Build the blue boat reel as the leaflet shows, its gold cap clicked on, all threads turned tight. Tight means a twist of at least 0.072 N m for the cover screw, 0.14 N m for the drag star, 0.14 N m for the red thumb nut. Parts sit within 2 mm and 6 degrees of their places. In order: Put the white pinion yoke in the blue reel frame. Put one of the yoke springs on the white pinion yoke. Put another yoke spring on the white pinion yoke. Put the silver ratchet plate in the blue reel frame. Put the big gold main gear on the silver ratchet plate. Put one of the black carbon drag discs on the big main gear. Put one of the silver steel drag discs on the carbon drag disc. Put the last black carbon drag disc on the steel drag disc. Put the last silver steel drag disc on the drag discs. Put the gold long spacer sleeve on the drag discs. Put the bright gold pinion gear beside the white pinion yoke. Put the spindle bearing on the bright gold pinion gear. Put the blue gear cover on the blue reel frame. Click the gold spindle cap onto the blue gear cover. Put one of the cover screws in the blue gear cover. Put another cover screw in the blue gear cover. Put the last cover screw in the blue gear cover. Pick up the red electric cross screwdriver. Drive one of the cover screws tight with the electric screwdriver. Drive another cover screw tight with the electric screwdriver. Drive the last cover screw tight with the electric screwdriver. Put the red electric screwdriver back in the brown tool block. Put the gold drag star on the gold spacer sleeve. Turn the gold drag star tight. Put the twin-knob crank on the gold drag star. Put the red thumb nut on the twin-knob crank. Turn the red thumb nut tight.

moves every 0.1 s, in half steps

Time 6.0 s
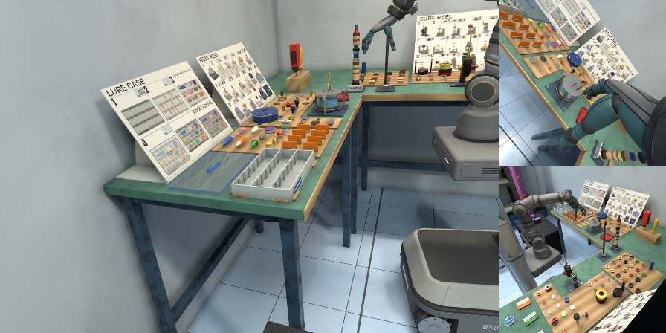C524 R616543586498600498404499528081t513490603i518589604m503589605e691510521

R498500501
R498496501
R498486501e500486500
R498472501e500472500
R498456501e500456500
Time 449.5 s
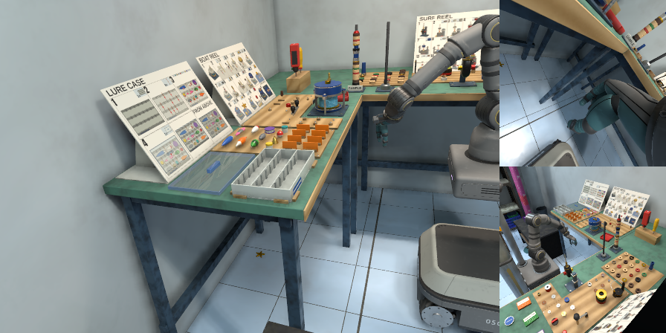C524 R614624561497600502502498600022t512515605i512562605m505537562e682534531

R498556501e500558500
R498558501e500558500
R501558502e500558500
R501558502e500558500
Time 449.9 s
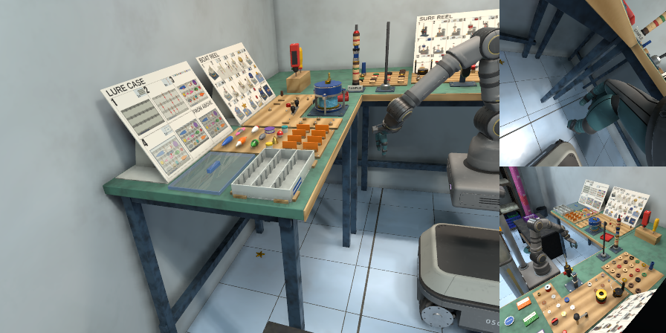C524 R614633561497600502502498600022t512515605i512562605m505537562e682543531

R501552502e503556501
R500544500e507556500
R498534501e507546500
R498526501e504534499
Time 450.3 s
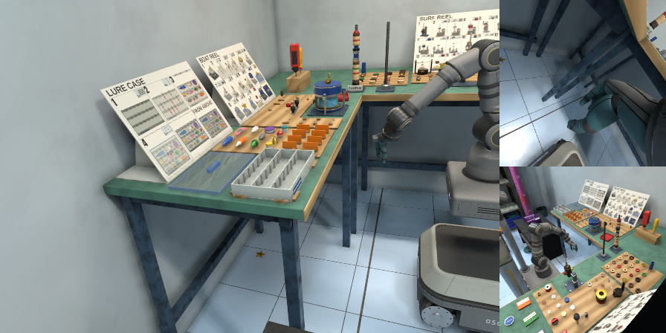C524 R614641561497600502502498600022t512515605i512562605m505537562e683552531

hold
hold
R501504502
hold
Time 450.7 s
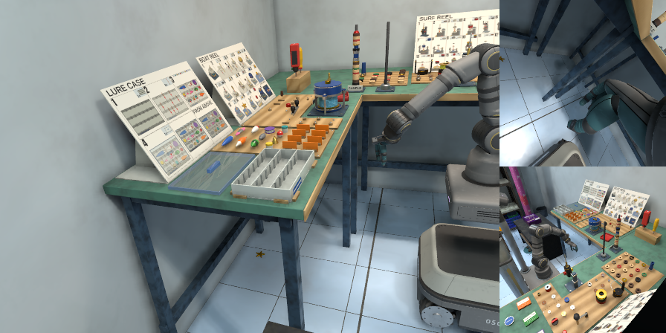C524 R614642561497600502502499600022t512515605i512562605m505537562e683554531

hold
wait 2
R500508500e500508500
R500518500e500518500
R500532500e500532500
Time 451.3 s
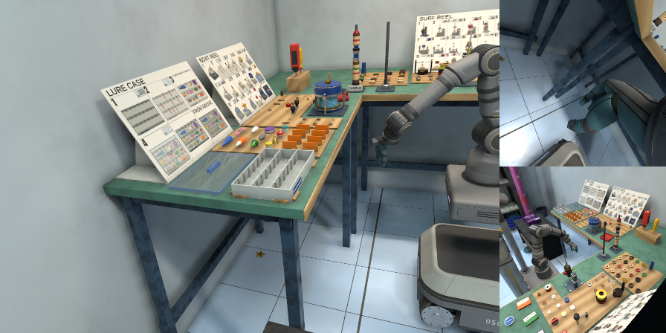C524 R614643561497600502502498600022t512515605i512562605m505537562e683555531

R498544501e500544500
R499558503e496554501
R499568503e493558500
R501566502e496558501
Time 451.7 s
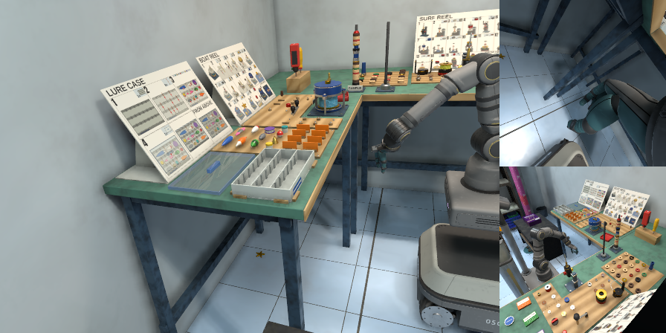C524 R614651561497600502502498600022t512515605i512562605m505537562e682562531

R500562500e497558499
R500558500e500558500
R500558500e500558500
R500556500e500558500
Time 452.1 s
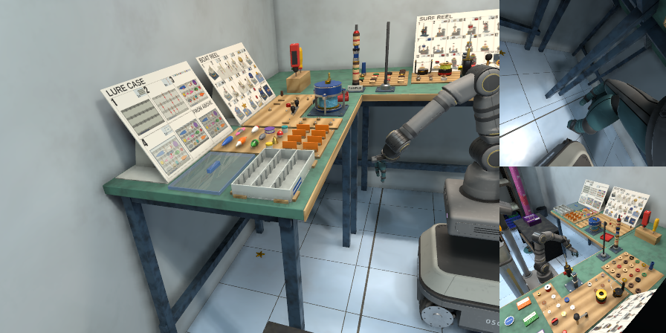C524 R614661561497600502502498600022t512515605i512562605m505537562e682571531

R500558500e500558500
R500558500e500558500
R498556501e500558500
R498556501e500558500
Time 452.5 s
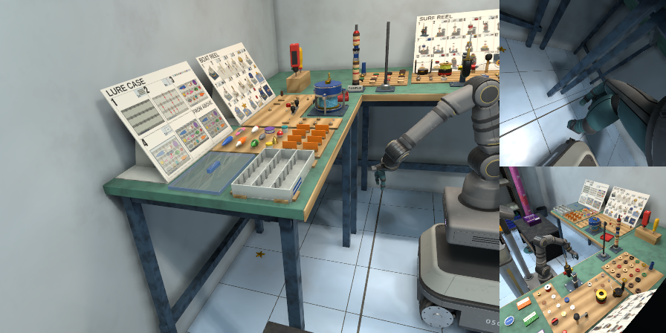C524 R614670561497600502502498600022t512515605i512562605m505537562e682580531

R499556503e500558500
R501558502e500558500
R501558502e500558500
R500558500e500558500
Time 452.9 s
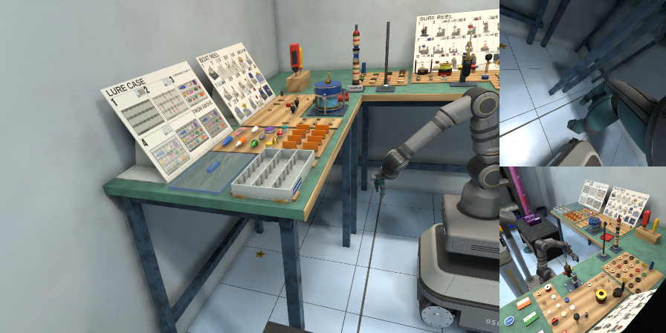C524 R614679561497600502502498600022t512515605i512562605m505537562e682589531

R500558500e500558500
R500558500e500558500
R500554500e503558501
R500546500e507558500
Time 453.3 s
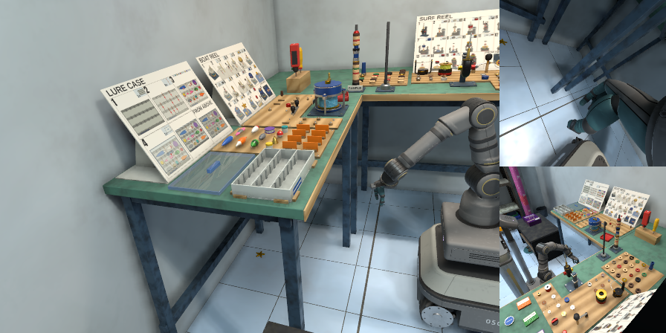C524 R614688561497600502502498600022t512515605i512562605m505537562e682598531

R500532500e507544500
hold
hold
hold
